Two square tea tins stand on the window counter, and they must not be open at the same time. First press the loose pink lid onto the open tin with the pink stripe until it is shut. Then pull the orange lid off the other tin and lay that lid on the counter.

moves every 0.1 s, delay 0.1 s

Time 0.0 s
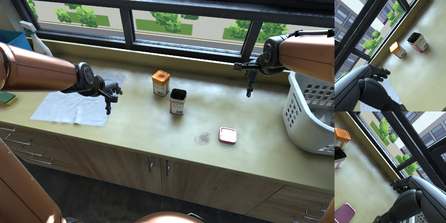C549 R565601368500600500523500597081t513490603i518589604m503590605r489590602e555528272 L450617364500600500477500403081t513510603i518411604m503411605r489410602e434525280

hold
R500502500 L500502500
R500508500e500508500 L500508500e500508500
R500516499e500517499 L500516500e500517499
R500522499e500522500 L500522499e500522500
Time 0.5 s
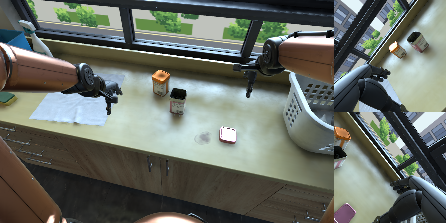C549 R565601368500600500523500597081t513490603i518589604m503590605r489590602e555528272 L450618364500600500477500403081t513510603i518411604m503411605r489410602e434525280

R500525500e500522502 L500525500e500522503
R500524500e500521502 L500523500e500521502
R500521500e500520500 L500521500e500520500
R500519500e500520500 L500520499e500520500
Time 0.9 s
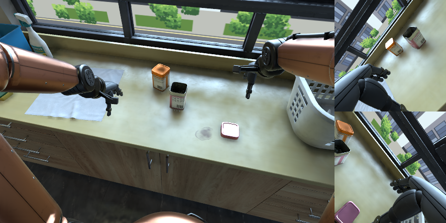C549 R564603368500600500523500597081t513490603i518589604m503590605r489590602e555528272 L450619364500600500477500403081t513510603i518411604m503411605r489410602e434525281

R500519500e500520500 L500520499e500520500
R500519500e500520500 L500519500e500520499
R500518500e500520499 L500518500e500520499
R500513499e500519497 L500513500e500519496
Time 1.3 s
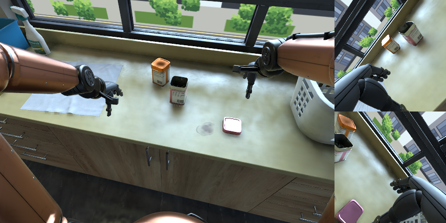C549 R565602368500600500523500597081t513490603i518589604m503590605r489590602e555528272 L450619364500600500477500403081t513510603i518411604m503411605r489410602e434525281

R500506499e500512498 L500506500e500512496
hold
hold
hold
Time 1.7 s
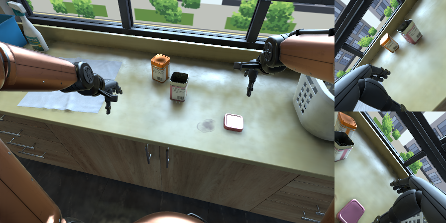C549 R564600368500600500523500597081t513490603i518589604m503590605r489590602e555528272 L450617364500600500477500403081t513510603i518411604m503411605r489410602e434525280

hold
R500504500
R500510500501500501500
R501518500501500503500
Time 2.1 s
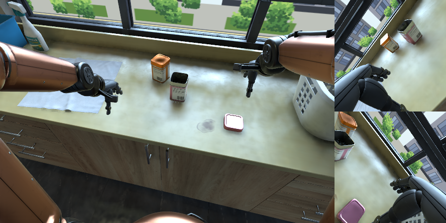C549 R565603368499600500523500597081t513490603i518589604m503590605r489590602e555528272 L450617364500600500477500403081t513510603i518411604m503411605r489410602e434525280

R502524500502500504500
R502528501502500505500
R502529501502500505500
R502530501502500505500
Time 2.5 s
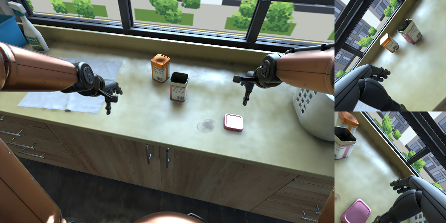C549 R565614369493600503523499597081t513490603i518589604m503590605r489590602e558531276 L450617364500600500477500403081t513510603i518411604m503411605r489410602e434525280

R502530500503500504500
R502531500503500504500
R501529501502500505500
R502528501502500505500
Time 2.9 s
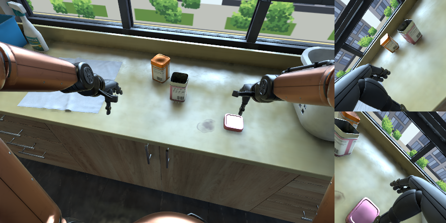C549 R566628369486599506523497597081t513490603i518589604m503590605r489590602e564536281 L450617364500600500477500403081t513510603i518411604m503411605r489410602e434525280

R502526501502500504500
R501520500502499503500
R500513500501499502500
hold
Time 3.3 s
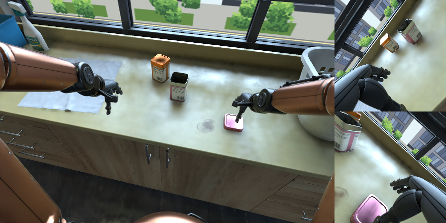C549 R566637370481598509523496597081t513490603i518589604m503590605r489590602e570542284 L450617364500600500477500403081t513510603i518411604m503411605r489410602e434525280

R500501500
hold
hold
R500502500
R500505500
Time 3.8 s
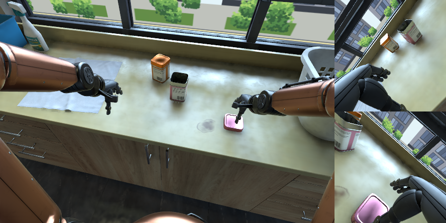C549 R566638370481598509523496597081t513490603i518589604m503590605r489590602e570542285 L450617364500600500477500403081t513510603i518411604m503411605r489410602e434525280

R500509500
R500513500
R501515500
R501514500
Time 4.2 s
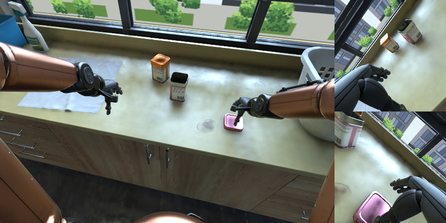C549 R566643370481598509523496597081t513490603i518589604m503590605r489590602e571545287 L450617364500600500477500403081t513510603i518411604m503411605r489410602e434525280

R500514500
R500514500
R500514499
R500513499
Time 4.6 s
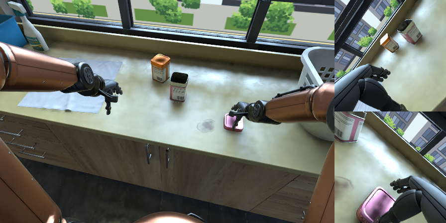C549 R566649370481598509523496597081t513490603i518589604m503590605r489590602e571549290 L450617364500600500477500403081t513510603i518411604m503411605r489410602e434525280

R500511499
R500507500
hold
hold
